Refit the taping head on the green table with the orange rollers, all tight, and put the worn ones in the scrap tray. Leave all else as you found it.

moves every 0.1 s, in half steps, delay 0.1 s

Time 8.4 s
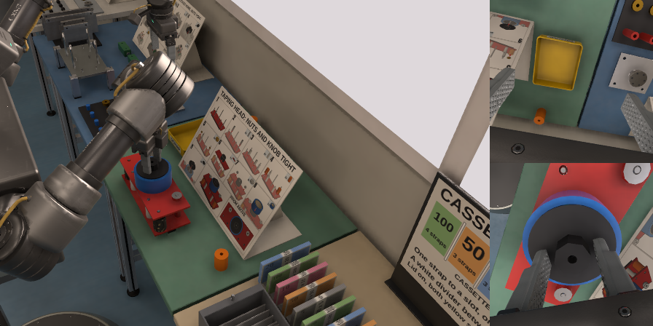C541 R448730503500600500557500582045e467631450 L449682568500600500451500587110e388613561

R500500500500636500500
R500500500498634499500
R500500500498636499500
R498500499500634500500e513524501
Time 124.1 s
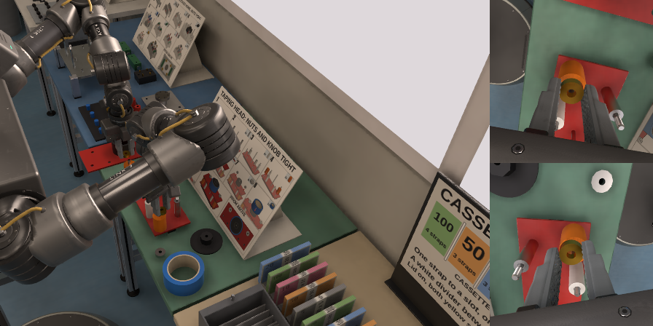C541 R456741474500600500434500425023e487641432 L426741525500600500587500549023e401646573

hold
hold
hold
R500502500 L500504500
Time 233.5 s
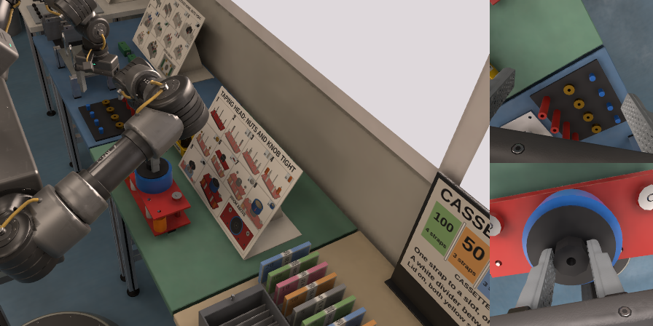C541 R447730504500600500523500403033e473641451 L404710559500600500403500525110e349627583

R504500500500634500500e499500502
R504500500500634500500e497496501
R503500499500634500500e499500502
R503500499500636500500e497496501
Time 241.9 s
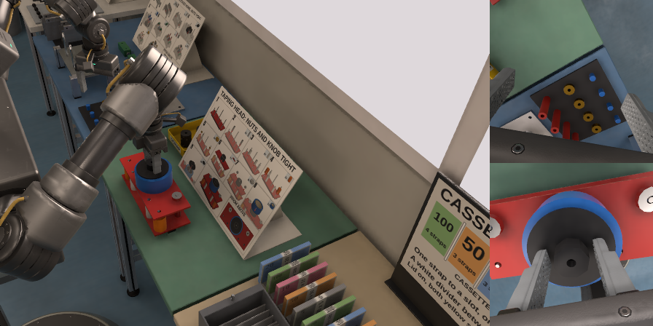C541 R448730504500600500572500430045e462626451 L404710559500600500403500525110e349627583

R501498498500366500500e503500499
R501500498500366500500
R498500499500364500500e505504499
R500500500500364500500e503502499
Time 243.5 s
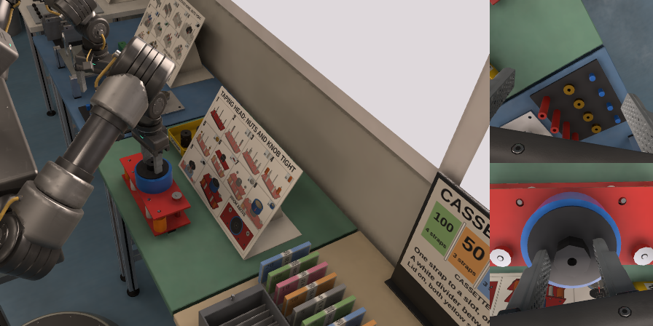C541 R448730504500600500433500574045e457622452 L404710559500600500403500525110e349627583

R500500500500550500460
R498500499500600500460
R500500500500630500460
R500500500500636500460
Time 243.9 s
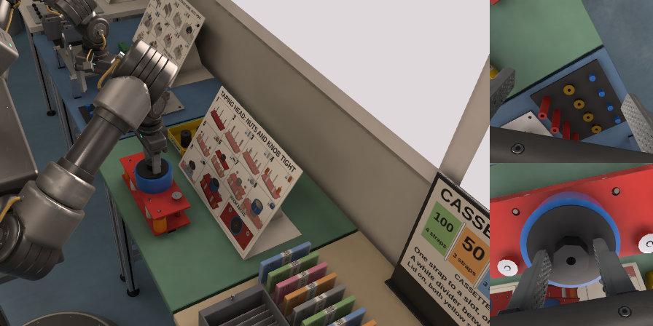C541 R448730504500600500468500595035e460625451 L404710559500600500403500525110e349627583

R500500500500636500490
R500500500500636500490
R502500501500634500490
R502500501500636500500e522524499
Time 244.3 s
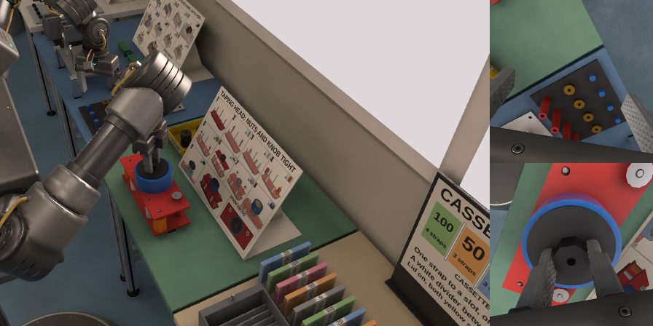C541 R448730503500600500563500578032e466631451 L404710559500600500403500525110e349627583

R502500501500634500500
R502500501501634498500
R502500501501636498500
R502500501501634498500
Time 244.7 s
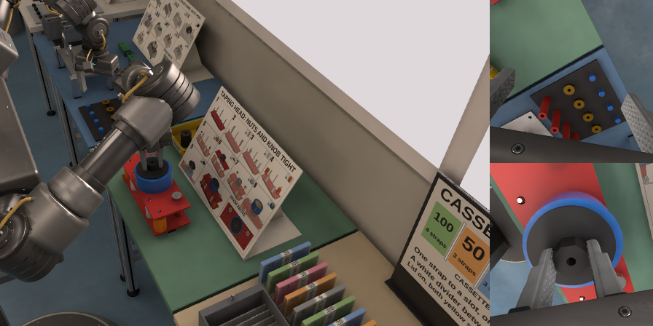C541 R448730503500600500599500511032e470636451 L404710559500600500403500525110e349627583

R502500501501634498500
R502500501501636498500
R503500502501636498500e506514501
R503500502501634498500e500502500
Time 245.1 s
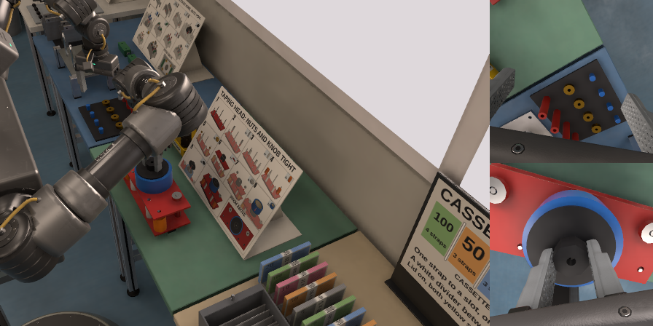C541 R447730503500600500570500429032e473642451 L404710559500600500403500525110e349627583

R503500502501636498500e497496501
R503500502501636498500e498496499
R504500500501634498500e497496501
R504500500500634500500e497496501
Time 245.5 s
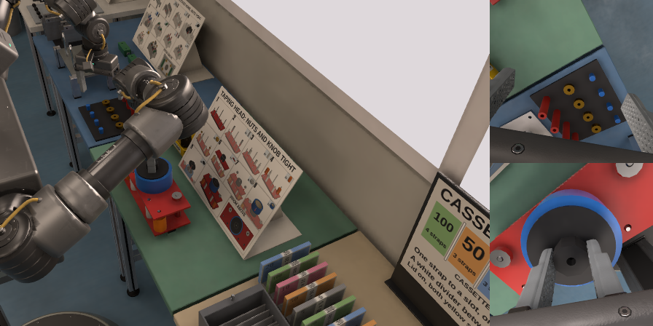C541 R447731504500600500478500403032e473641451 L404710559500600500403500525110e349627583

R503500499500636500500
R503500499500636500500e499500502
R503500499500634500500e499500502
R503500499500634500500e495492501
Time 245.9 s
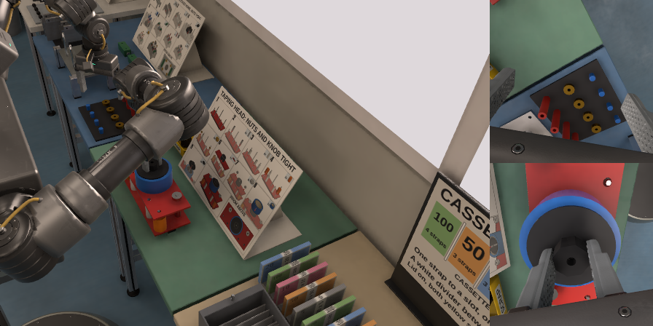C541 R447731504500600500410500456032e473641451 L404710559500600500403500525110e349627583

R503500499500636500500
R503500499500628500500e504510500
R500500500500490500500
hold
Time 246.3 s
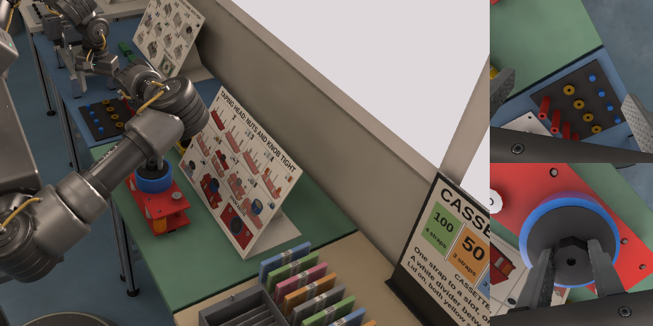C541 R448731504500600500403500524033e473642451 L404710559500600500403500525110e349627583

hold
hold
R501500498
R501500498500498500514
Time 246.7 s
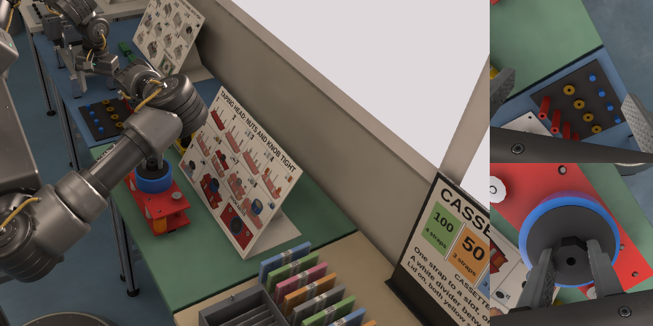C541 R447731504500600500400500494032e473641451 L404710559500600500403500525110e349627583

R501500498500498500513
hold
hold
R500500500500498500500
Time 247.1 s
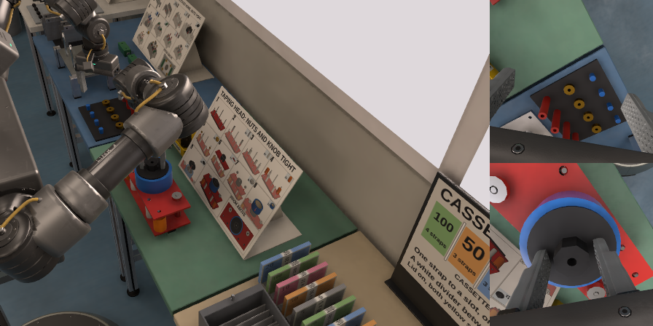C541 R448731504500600500400500494045e473641451 L404710559500600500403500525110e349627583

R500500500500482500500
R500500500500462500460
R500500500500464500460
R503500499500480500490
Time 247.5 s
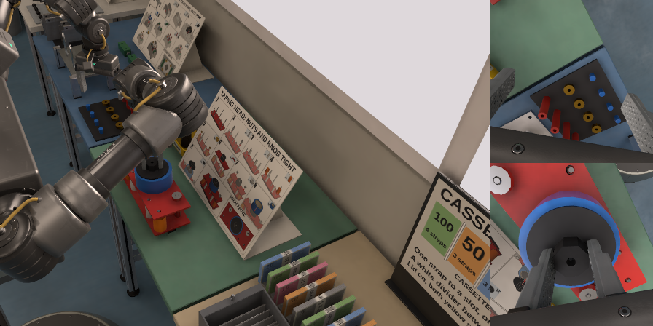C541 R447731504500600500403500477033e472640451 L404710559500600500403500525110e349627583

R501500498500492500490
R501500498500496500490
hold
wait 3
R501500498500526500500
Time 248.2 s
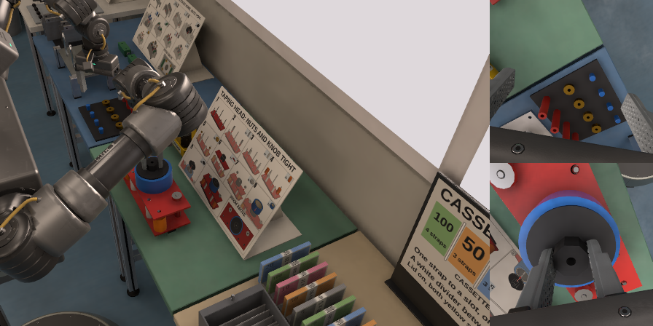C541 R447731504500600500403500476033e472640451 L404710559500600500403500525110e349627583

R501500498500556500500
R501500498500574500500
R501500503500574500500
R501500503500572500500e500498500
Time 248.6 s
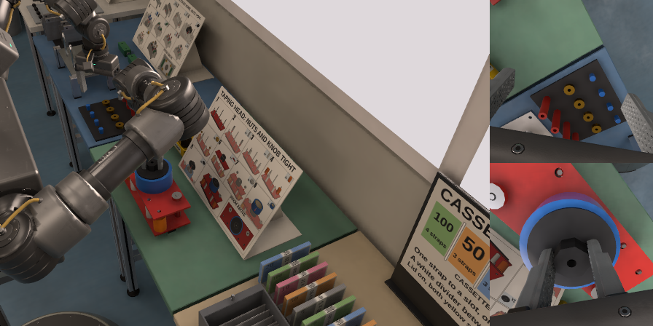C541 R447731504500600500401500513034e474643451 L404710559500600500403500525110e349627583

R502500501500562500500
R501500498500540500500e497490498
hold
R501500498500506500500
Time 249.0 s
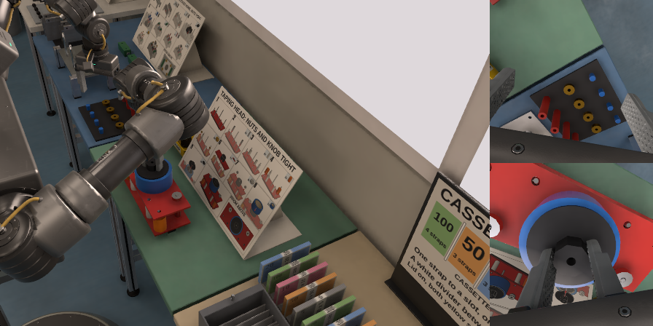C541 R448731504500600500408500539032e473641451 L404710559500600500403500525110e349627583

hold
hold
R501500498500506500518
hold
hold
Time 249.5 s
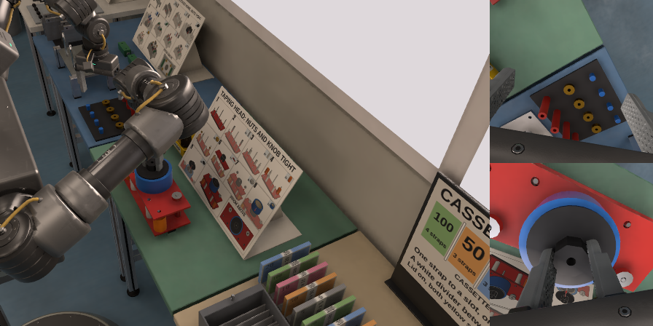C541 R448731504500600500408500540046e473641451 L404710559500600500403500525110e349627583

hold
R498484499500500500500
R498456499500496500500
R499436474500482500540
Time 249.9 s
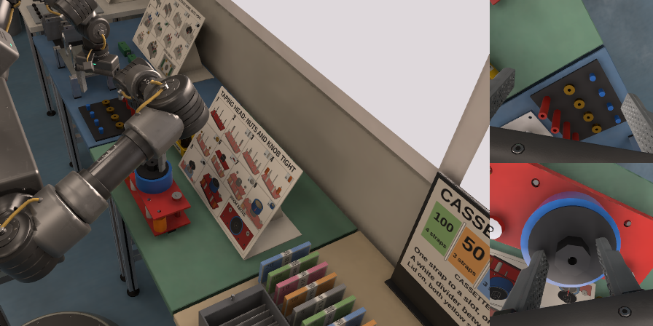C541 R448726504500600500408500539057e473639450 L404710559500600500403500525110e349627583

R499436433500460500540
R502444393500436500540
R502452368500418500531e544444396
R504460357497410501500e541448388
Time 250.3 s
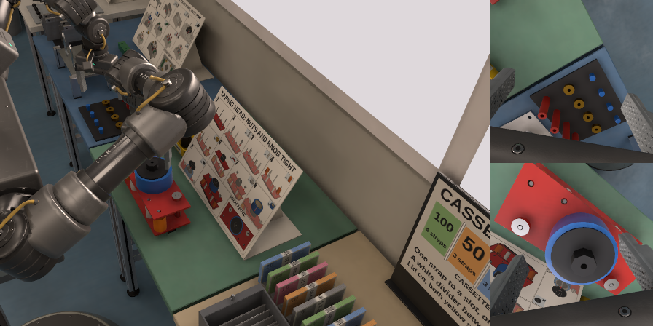C541 R448715483500600501400501497110e479629436 L404710559500600500403500525110e349627583

R501466353497410501500e539456384
R499472368497422501500e534468393
R499480393497442501500e523476412
R501488427497464501500
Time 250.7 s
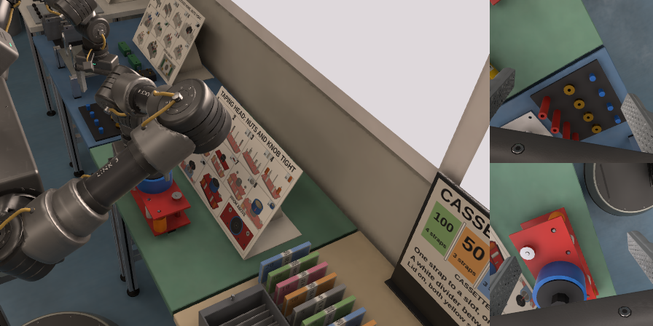C541 R448710460500600501412501452110e485622415 L404710559500600500403500525110e349627583

hold
R501498491
hold
hold
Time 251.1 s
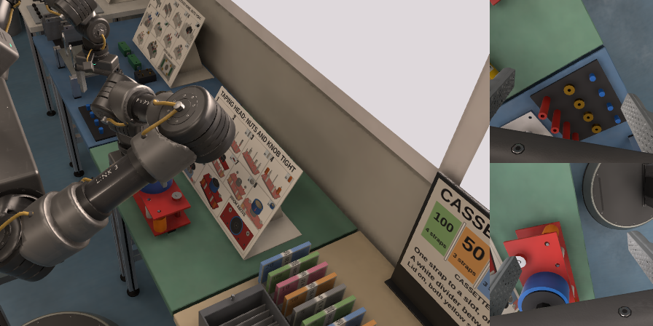C541 R448710458500600500414500449110e486621411 L404710559500600500403500525110e349627583

R499500497500500500500
R499500497
hold
hold
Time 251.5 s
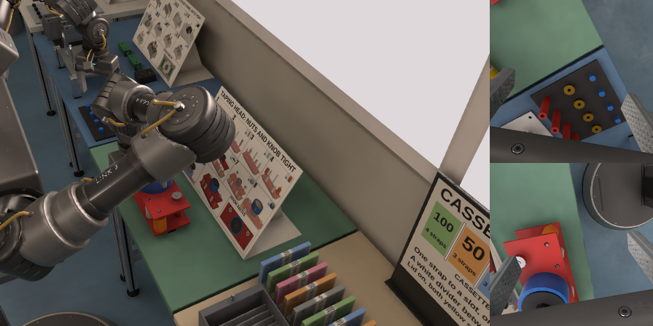C541 R448710457500600500414500449110e486621411 L404710559500600500403500525110e349627583

hold
hold
hold
hold
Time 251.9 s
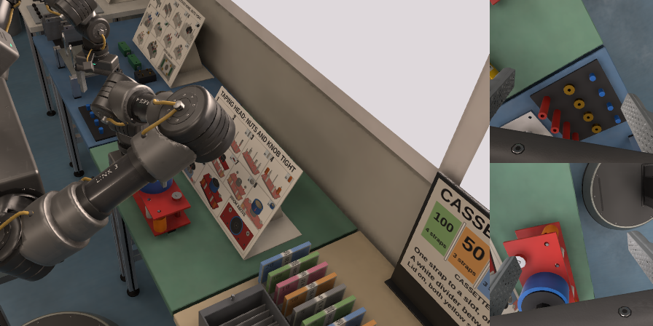C541 R448710457500600500414500449110e486621411 L404710559500600500403500525110e349627583

hold
hold
hold
hold
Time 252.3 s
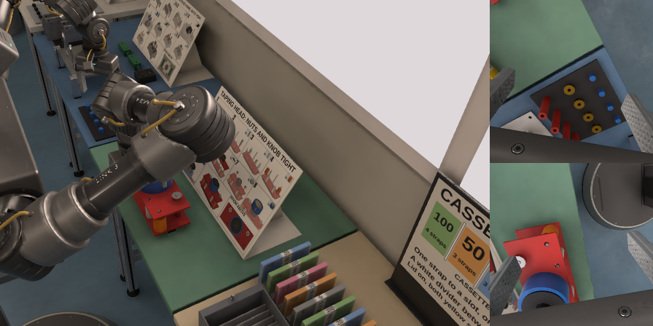C541 R448710457500600500414500449110e486621411 L404710559500600500403500525110e349627583

done
